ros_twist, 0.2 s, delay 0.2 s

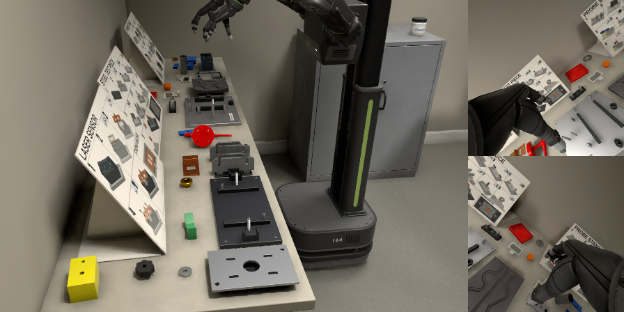R 551 -158 258, 0 5 -100, 100 0 0, 70, tips 13 1 106, 18 82 106, 3 84 105, -10 83 102, -23 82 89. L 523 163 296, 0 -3 -100, -100 0 0, 73, tips 13 2 105, 18 -81 107, 3 -86 105, -10 -85 102, -23 -83 89. Base. Camera 672 1728 644, -11 -88 -47, -99 13 0

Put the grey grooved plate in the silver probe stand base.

right_twist: {linear: {x: -0.001, y: -0.048, z: -0.092}, angular: {x: 0.09, y: 0.02, z: 0.01}}
right_gripper: {position: 0.067}
right_thumb: {thumb_x: 0.000, thumb_y: -0.010, thumb_z: -0.007}
right_index: {index_x: 0.000, index_y: -0.007, index_z: -0.005}
right_middle: {middle_x: 0.000, middle_y: -0.006, middle_z: 0.000}
right_ring: {ring_x: 0.000, ring_y: -0.006, ring_z: 0.000}
right_little: {little_x: 0.001, little_y: -0.008, little_z: 0.004}
left_twist: {linear: {x: 0.015, y: -0.128, z: -0.119}, angular: {x: -0.09, y: 0.01, z: 0.00}}
left_gripper: {position: 0.070}
left_thumb: {thumb_x: 0.000, thumb_y: 0.040, thumb_z: -0.012}
left_index: {index_x: 0.000, index_y: -0.010, index_z: -0.008}
left_middle: {middle_x: 0.000, middle_y: 0.009, middle_z: 0.000}
left_ring: {ring_x: 0.000, ring_y: 0.005, ring_z: 0.000}
left_little: {little_x: -0.001, little_y: 0.006, little_z: 0.003}
cmd_vel: {linear: {x: 0.000, y: 0.000}, angular: {z: 0.00}}
